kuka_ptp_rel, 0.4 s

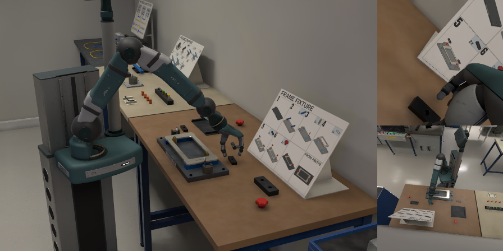R joints -60 25 110 8 -7, 333 498 39, 6 -3 -100, 42 91 0, 29, tips 15 17 124, 15 76 125, 6 44 75. Torso joints 549. Base. Camera 1524 -570 807, -75 54 -38, 58 81 0

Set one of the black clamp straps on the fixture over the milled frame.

PTP_REL {A1 0.01, A2 2.13, A3 0.50, A4 -2.64, A5 -0.01}
GRIP(17.2)
SET_thumb({thumb_x 0.0, thumb_y 8.7, thumb_z -0.8})
SET_index({index_x 0.6, index_y -10.4, index_z -1.3})
SET_middle({middle_x 0.1, middle_y -0.6, middle_z -0.3})
